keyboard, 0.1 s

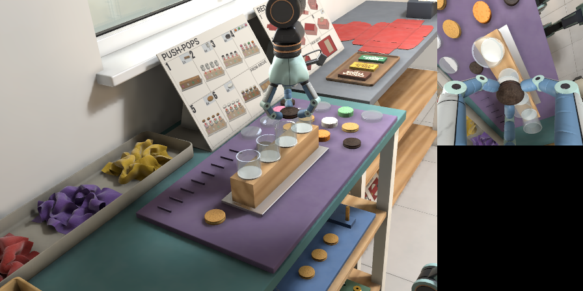R 116 495 1008, 0 100 0, -6 0 -100, 39, tips 0 -27 132, 24 13 132, -25 13 132. Base. Camera 651, -5 48 87, 99 10 0

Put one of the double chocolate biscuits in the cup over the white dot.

> a1 x14
